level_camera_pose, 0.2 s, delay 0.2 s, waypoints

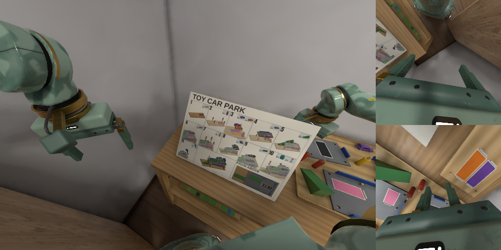R 480 430 332, 7 100 3, -41 0 91, 36. L -209 269 171, 1 100 -1, -97 1 -26, 110. Base. Head -15 47. Camera 532, 0 73 69, 100 0 0
R620607333507600503459500591036 L448567293501600499403501474110 B500500500 E500500

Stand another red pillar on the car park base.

R629609320501600500474500596036 L448567293500600500403500475110
